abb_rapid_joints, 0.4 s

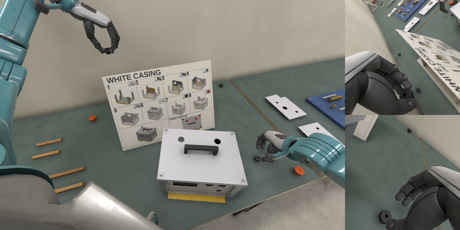R joints 64 38 -79 100 37 -59 49, 523 -124 910, 0 0 -100, 94 34 0, 35, tips 16 23 124, 24 72 125, 6 73 125. L joints 69 65 -24 71 92 -99 -43, 478 490 1183, 0 0 -100, -71 71 0, 16, tips 15 -32 124, 24 -62 125, 6 -64 125. Torso joints 368. Base. Head 28 48. Camera 118 37 1423, 59 32 -74, 47 -88 0
T_ROB_R: MoveAbsJ [63.7,37.6,-79.2,99.6,37.3,-58.9,49.3], vmax, fine, tool0;
T_ROB_R: g_MoveTo 34.7;
T_ROB_R: Set_thumb [15.5,22.8,123.8];
T_ROB_R: Set_index [23.6,72.5,125.4];
T_ROB_R: Set_middle [6.3,72.7,124.6];
T_ROB_L: MoveAbsJ [69.2,65.4,-24.3,70.5,91.9,-99.3,-43.3], vmax, fine, tool0;
T_ROB_L: g_MoveTo 15.9;
T_ROB_L: Set_thumb [15.0,-32.5,123.6];
T_ROB_L: Set_index [23.6,-62.3,125.1];
T_ROB_L: Set_middle [5.6,-64.5,124.6];
Set_torso [367.6];
Set_base [0.0,0.0,0.0];
Set_head [28.2,47.6];

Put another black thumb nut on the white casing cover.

T_ROB_R: MoveAbsJ [60.9,36.2,-79.8,95.6,34.6,-55.3,49.2], vmax, fine, tool0;
T_ROB_R: g_MoveTo 41.5;
T_ROB_R: Set_thumb [15.2,18.6,124.3];
T_ROB_R: Set_index [23.6,74.4,125.6];
T_ROB_R: Set_middle [6.3,74.8,125.1];
T_ROB_L: g_MoveTo 0.7;
T_ROB_L: Set_thumb [17.0,-51.9,116.7];
T_ROB_L: Set_index [22.4,-54.0,122.4];
T_ROB_L: Set_middle [5.5,-54.1,120.6];
